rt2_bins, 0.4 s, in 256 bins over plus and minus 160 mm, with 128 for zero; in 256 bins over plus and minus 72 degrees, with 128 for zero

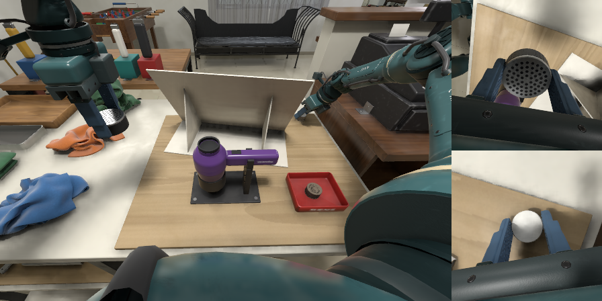R 580 -570 36, 50 8 -86, 15 -99 -1, 39. L 451 67 253, 0 1 -100, 96 -28 0, 56. Base. Camera 105 -31 451, 66 -27 -70, -38 -93 0

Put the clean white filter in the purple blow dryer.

0 128 128 133 128 128 128 188 128 128 128 128 128 128 147 128 128 128
